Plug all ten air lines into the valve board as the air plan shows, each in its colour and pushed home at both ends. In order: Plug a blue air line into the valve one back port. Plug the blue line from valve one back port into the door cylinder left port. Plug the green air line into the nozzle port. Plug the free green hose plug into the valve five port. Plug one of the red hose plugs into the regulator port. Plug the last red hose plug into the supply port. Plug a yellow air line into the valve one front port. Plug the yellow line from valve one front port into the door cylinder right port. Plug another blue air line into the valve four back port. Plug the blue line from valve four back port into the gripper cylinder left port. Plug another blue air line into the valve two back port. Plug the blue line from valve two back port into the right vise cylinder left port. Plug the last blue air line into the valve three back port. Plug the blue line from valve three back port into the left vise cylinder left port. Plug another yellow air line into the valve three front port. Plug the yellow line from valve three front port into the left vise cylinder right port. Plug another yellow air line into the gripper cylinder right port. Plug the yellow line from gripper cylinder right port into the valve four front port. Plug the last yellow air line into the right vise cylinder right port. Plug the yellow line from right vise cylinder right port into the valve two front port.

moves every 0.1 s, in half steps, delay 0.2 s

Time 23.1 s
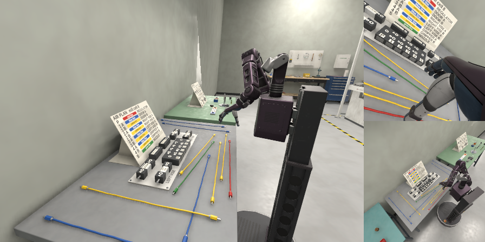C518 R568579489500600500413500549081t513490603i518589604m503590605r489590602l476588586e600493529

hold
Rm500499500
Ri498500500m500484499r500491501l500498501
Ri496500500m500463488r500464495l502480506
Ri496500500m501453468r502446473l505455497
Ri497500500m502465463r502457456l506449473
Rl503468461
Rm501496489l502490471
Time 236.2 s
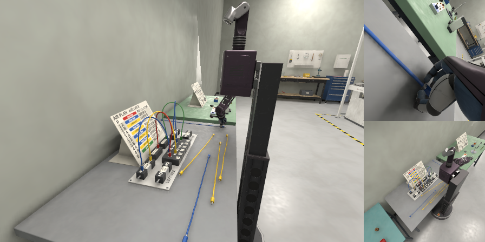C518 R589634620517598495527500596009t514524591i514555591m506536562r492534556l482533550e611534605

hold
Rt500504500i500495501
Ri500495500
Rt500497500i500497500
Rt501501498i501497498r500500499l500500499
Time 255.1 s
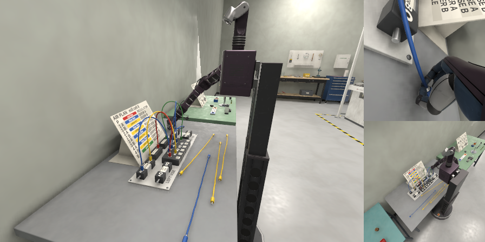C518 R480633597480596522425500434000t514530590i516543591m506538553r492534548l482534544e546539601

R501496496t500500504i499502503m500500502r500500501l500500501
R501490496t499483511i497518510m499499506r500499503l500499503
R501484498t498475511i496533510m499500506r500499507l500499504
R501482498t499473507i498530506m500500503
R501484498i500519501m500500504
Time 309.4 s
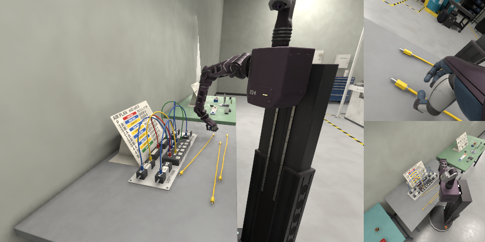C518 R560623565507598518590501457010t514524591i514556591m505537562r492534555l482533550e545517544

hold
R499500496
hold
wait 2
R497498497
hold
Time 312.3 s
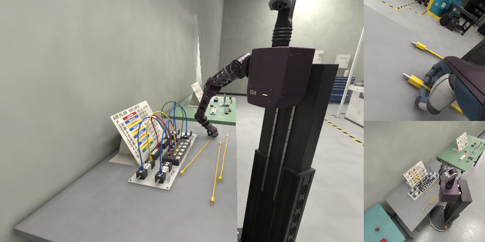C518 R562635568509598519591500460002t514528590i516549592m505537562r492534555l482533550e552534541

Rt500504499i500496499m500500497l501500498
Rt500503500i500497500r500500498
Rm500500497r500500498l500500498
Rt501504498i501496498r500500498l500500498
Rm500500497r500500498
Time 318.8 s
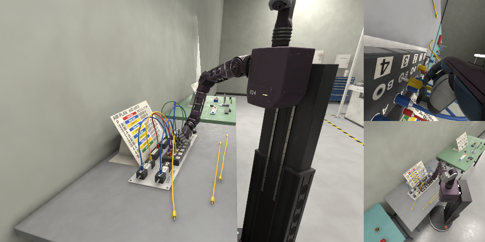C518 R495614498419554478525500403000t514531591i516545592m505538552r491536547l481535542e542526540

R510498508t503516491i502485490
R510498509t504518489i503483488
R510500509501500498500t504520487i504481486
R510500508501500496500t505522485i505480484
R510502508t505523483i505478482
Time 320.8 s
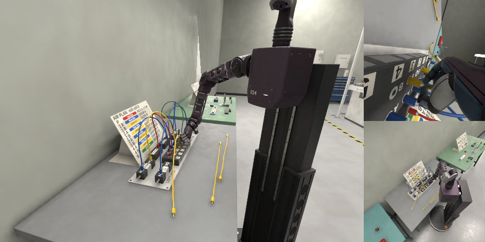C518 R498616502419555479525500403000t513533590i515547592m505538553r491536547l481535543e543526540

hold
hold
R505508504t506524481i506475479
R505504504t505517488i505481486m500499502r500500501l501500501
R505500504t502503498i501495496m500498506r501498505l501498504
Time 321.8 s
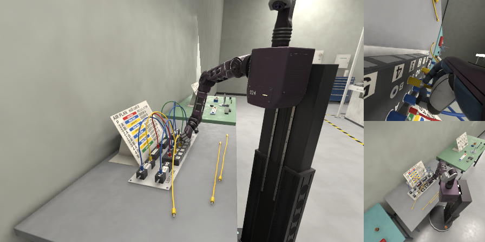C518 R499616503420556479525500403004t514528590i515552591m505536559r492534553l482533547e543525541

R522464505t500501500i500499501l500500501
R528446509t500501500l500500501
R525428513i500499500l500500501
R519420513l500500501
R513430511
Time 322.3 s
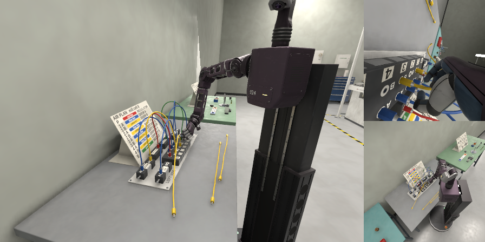C518 R503609504420556479525500403010t514523591i514556592m505536562r492534555l482533548e542517542

R509450505l501500501
R504474501
hold
hold
R501500498
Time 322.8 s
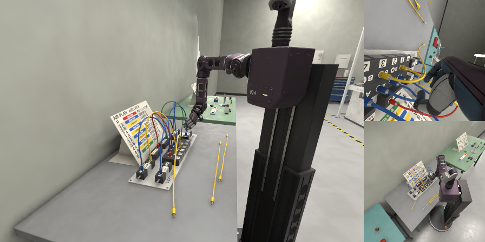C518 R506595507420556479525500403010t514524591i514556592m505536562r492534555l482533549e538502541

hold
B499503503
B495512512
B490525525
B484537537
B479546547
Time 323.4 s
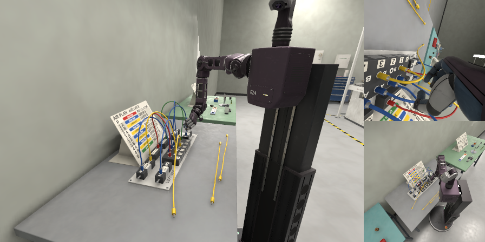C518 R506595505420556478527500404010t514524591i514556592m505536562r492534555l482533549e538502539

B476553554
B475556557
B475555557
B475553555
B479546547
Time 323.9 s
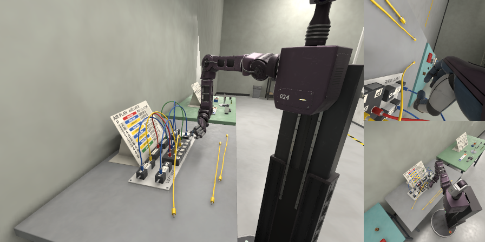C518 R519595469425556465543500410010t514524591i514556592m505536562r492534555l482533549e543502509

B483538539
B489526527
B495513513
hold
hold
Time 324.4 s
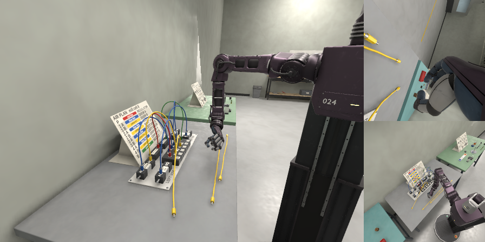C518 R535595439431556453557501418010t514524591i514556592m505536562r492534555l482533549e552502483

hold
hold
hold
hold
hold
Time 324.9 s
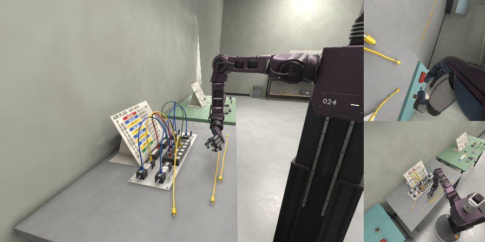C518 R535595439432556452557500418010t514524591i514556592m505536562r492534555l482533549e553502482

hold
hold
hold
hold
R502500494
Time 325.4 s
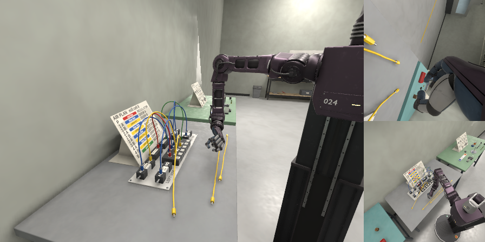C518 R535595438432556452557500418010t514524591i514556592m505536562r492534555l482533549e553502482

R499508485499500497500
R497518465496500492500
R493530443494502487500
R490538423490504484500
R479542403489506482500
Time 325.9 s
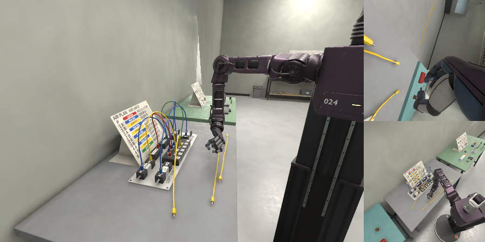C518 R535597436433557452557498418010t514524591i514556592m505536562r492534555l482533549e553504482

R465538388490512480500
R448532376490520480500e522602490
R431522372490528478500e526612479
R412510376489540475500e532618468
R394496387488554473500e531618451
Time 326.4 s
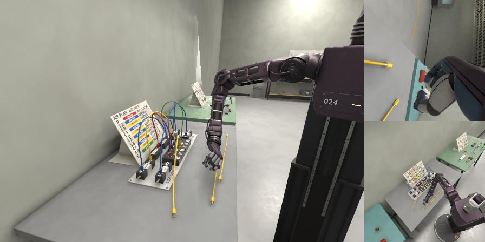C518 R528606412438562452549483415010t514524591i514556592m505536562r492534555l482533549e557523482

R385488409485568468500e535616438
R382484436480580460500e538612424
R390490464475586454500e539604414
R407500488473592447500e541592406
R430516507469594441500e542582398
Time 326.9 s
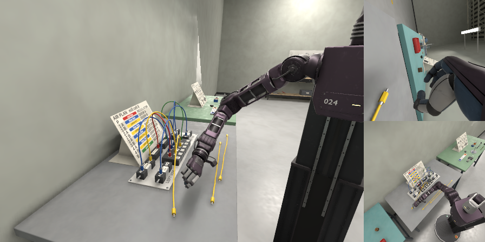C518 R503607388439574473499465406010t514524591i514556592m505536562r492534555l482533549e564552469

R456530517468594439500e543568396
R483546520468588437500
R507554517471580440500
R523556512476570444500
R534552507480558451500
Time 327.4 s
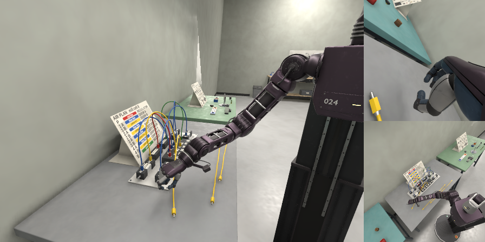C518 R488612389469594488421467448010t514524591i514556592m505536562r492534555l482533549e573570446

R534542501485546461500e523516442
R530530499490532473500e518512458
R518516497496516486500
hold
R503500499
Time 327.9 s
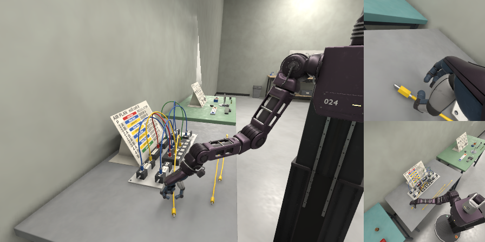C518 R495624390499598479400498493010t514524591i514556592m505536562r492534555l482533549e580575430

R503498499500500500500
hold
hold
R503508497
R502518494
R503530492500498500500
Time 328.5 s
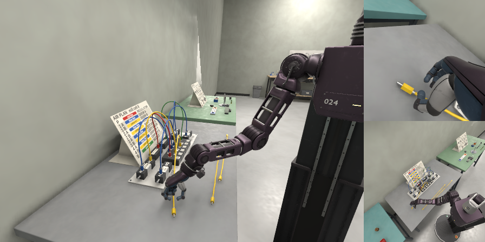C518 R496624390501598479400500496010t514524591i514556592m505536562r492534555l482533549e580575429

R501536492
R503536492500498500500
R502530494
R503520499
R502510501
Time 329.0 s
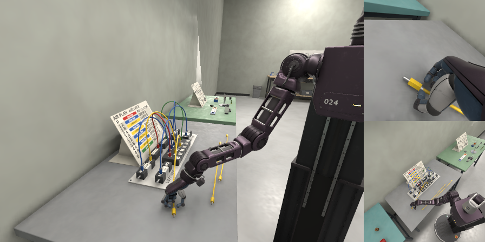C518 R496632388501598479400500494010t514524591i514556592m505536562r492534555l482533549e579574427

R502504501
hold
hold
Rt500503500i500496500
Rt500504500i500495500
Ri501495500
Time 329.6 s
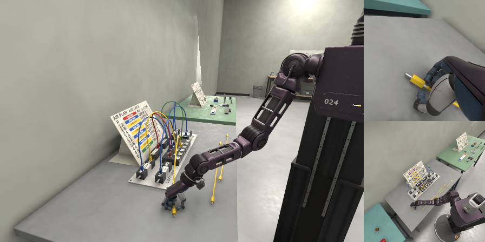C518 R496635388501598479400500494009t514524591i514555592m505536562r492534555l482533549e578574427

Rt500503500i501495500
Ri501495500
Ri500495500
Rt500499499i500498499
Rt501503498i501495497m500500498r500500499l500500499
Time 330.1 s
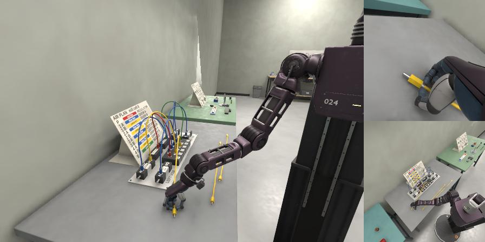C518 R496635388501598479400500494001t515528590i516548592m505536562r492534555l482533549e578574427

Rt501509496i502491495m500500497r500500497l500500498
hold
Rt500505498i500495497m500500497l501500498
Rt500504499i500496498r500500498l501500498
Rm500500497r500500498
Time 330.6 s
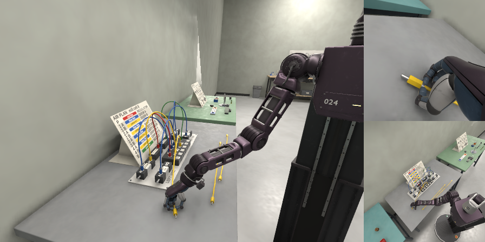C518 R496635388501598479400500494000t515529590i517545591m505536560r492533553l482533548e578574427

Rr500500498l500500498
Rm500500497r500500498l500500498
hold
Ri500494497m500501498r500501498l500501499
R501496498t501508496i501491495
R501492498t501511495i502489494m500501499
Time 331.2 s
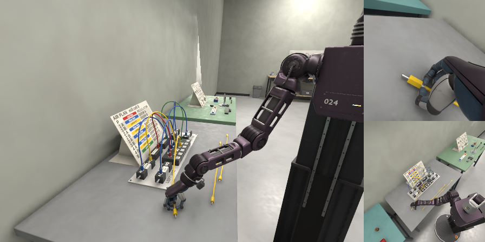C518 R496635388501598479400500494000t515529590i516546591m505536555r492533550l482533544e578574427

R501480503502500501500r500501499l500501499
R501466511506498502500m500501499
R499452527513494506500t501512494i502489493
R499442548520490509500r500501499
R498440565525488513500i503488493
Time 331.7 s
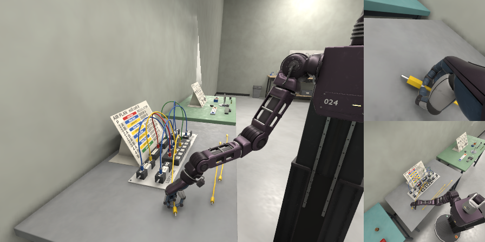C518 R496631389501598480400500494000t515530590i516545591m505538554r492535548l482535543e579575428

R496442575531486514500t502515492i503486491
R496450575535486516500t503517490i504484489
R500460571535486516500t503520488i504482486r499501499
R503472568535486514500t503521486i505480484
R504480571535488514500t502518489i504483487m500500499
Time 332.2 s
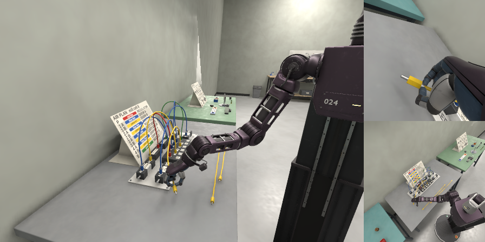C518 R495618405491600502402492483000t515530590i516545592m505538553r492536547l482535543e581575440

R504480577538488513500t502514492i503486491l500500499
R504478583538488513500t501511494i502489493
R500474589539490511500
R498474590537490510500
R493476584539490511500
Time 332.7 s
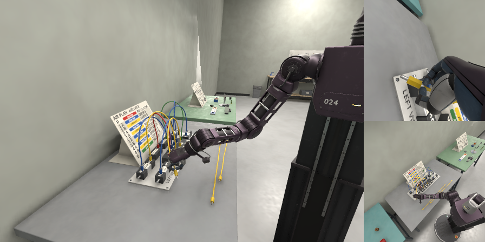C518 R495612425478593530406488469000t515530590i516545592m505538552r491536547l482535542e584572454

R490482577539490511500
R482488568539490509500
R476494560539490509500
R471502549537492508500
R467508542535492507500
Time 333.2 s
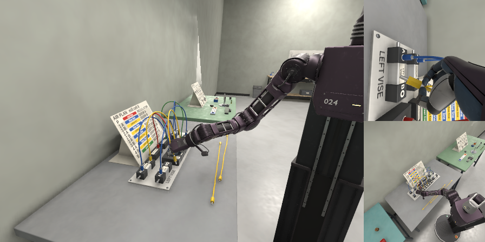C518 R492606446467577555410492458000t515530590i516545592m505538552r491536547l482535542e584567466

R471508530530494506500
R479506520524494504500
R489504509
hold
R501498498
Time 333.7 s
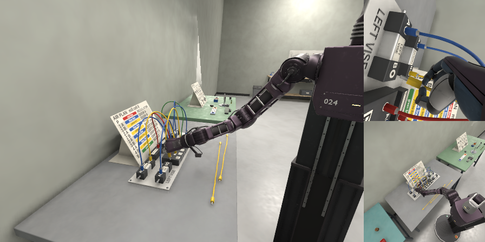C518 R484607456460557571413500451000t515530590i516545592m505538552r491536547l482535542e580565466

hold
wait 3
R496506499
R491512501
R489518503
R489520503
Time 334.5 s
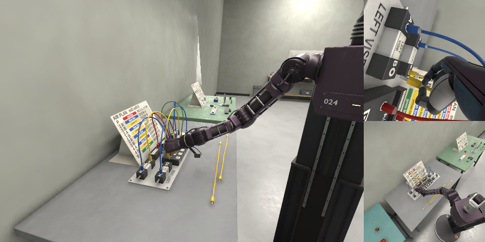C518 R484608456459556572413500450000t515530590i516545592m505538552r491536547l482535542e580565466

R494518500
R498512499
hold
hold
R503500499
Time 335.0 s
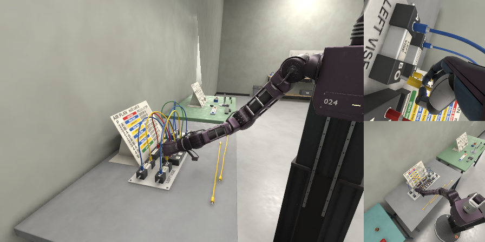C518 R481612457459556572413500450000t515530590i516545592m505538552r491536547l482535542e578566463

R503500499500502500500
hold
hold
R501504498
R499510497
R501510498
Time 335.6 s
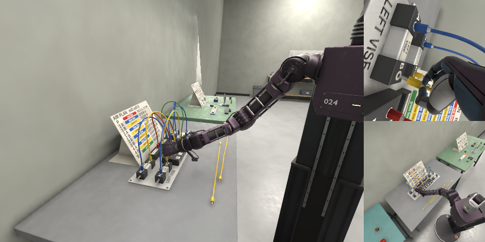C518 R481612457460556572413500451000t515530590i516545592m505538552r491536547l482535542e578566462

hold
R506500496t502513494i502487492l500500501
R508500494t502515492i503485490m500500501
R511500491t502517490i503483488
R512500489t503520488i504481486
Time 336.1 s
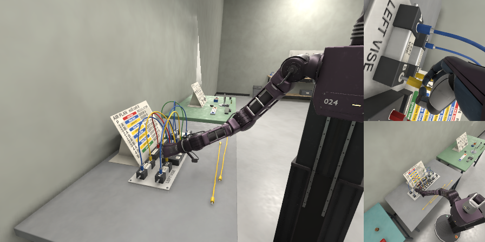C518 R481614457460556572413500451000t515530590i516545592m505538552r491536547l481535542e578566461

R512500489t503522485i505480483
R512502489t504523484i506478481
R509504492t504523483
R506506494
hold
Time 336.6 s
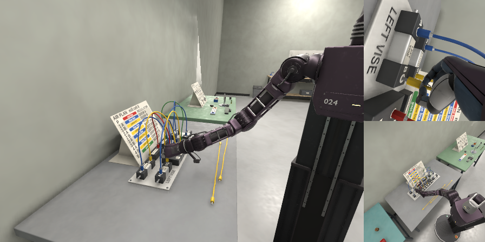C518 R484613455459556572413500451000t514531590i516545592m505538553r491536547l481535543e580567462

R503506497
hold
hold
hold
R507506498t504525481i506476478
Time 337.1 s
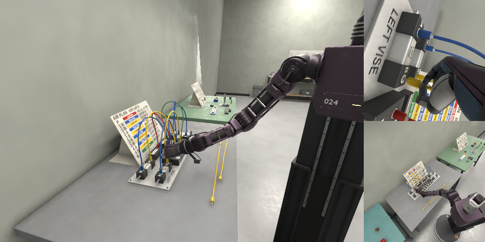C518 R484614455459556572413500451000t514531590i516545592m505538553r491536547l481535543e580567461

R509510497t505525481
R509514497i507475477
R505518497
R505522497
R505526497
hold
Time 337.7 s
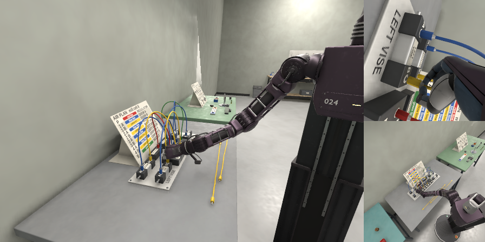C518 R485615455459555573413500451000t515532590i516546592m505538553r491536547l481535543e581568461

hold
hold
hold
R505510497t504522483i506477480r500500501
R505506497t502512493i503488491m500500502r500499503l501499503
R505502497t500497500i500503498m500499505r501498506l501498505
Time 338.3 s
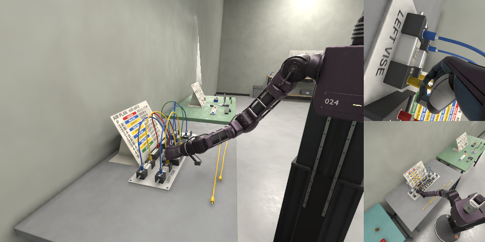C518 R485616455459555572413499451000t514532590i515546592m505538553r491536547l481535543e580568460

R505500497t500491502i499509499m500499505r500498506l501498506
R505498497t500490502i499509499
R503496497t500493501i499507500m500500502r500499504
R505490491t500498499i500502500m500500504r500500503l500500501
R509482486r500500503l500500501
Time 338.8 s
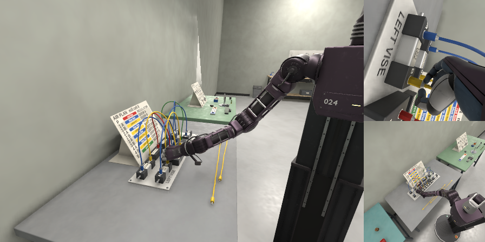C518 R485616455460556572413500451008t514525591i515554591m505537558r491534553l482533549e581568461

R515464480
R519446475r501500500e507490523
R522428478r500500499
R521420482
R518430489
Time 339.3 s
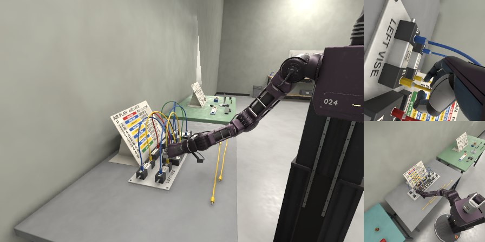C518 R488610452460556572413500451011t514523590i515556591m505537562r492534557l482533550e582568463

R513450494
R506472496
hold
hold
hold
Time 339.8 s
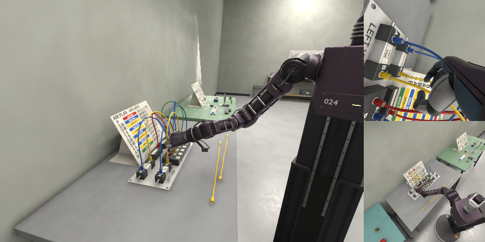C518 R491596449459556572413500451011t514523590i515556591m505537562r492534556l482533550e583565468

hold
R505504497
R522518490496498499500e515500507
R556544478489494496500e536502518
R599570467480492491500e562504529
R644590459471492486500e589502538
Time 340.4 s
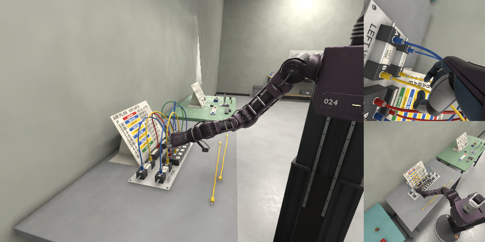C518 R492597449459557572413500451011t514523590i515556591m505537562r492534556l482533550e584565469

R683598455462494481500e608492544
R709590459455498477500e618478550
R718570464452504472500e619466548
R712548471453510470500e612456543
R685526477459514470500e596452536
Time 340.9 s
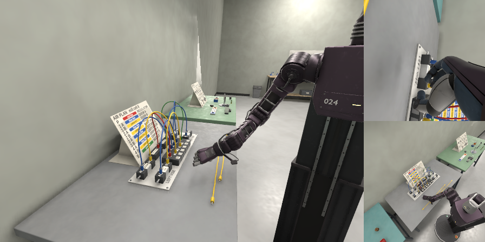C518 R528617439464577552416497447011t514523590i515556591m505537562r492534556l482533550e606564478

R642508484468514475500e571458528
R590500488478510482500e545470517
R540500492e520486509
R512500496497502497500e505494504
hold
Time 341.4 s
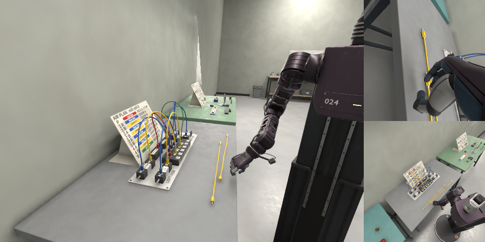C518 R569624434486595528411500455011t514523590i515556591m505537562r492534556l482533550e627554485

hold
hold
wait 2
R497500497
hold
hold
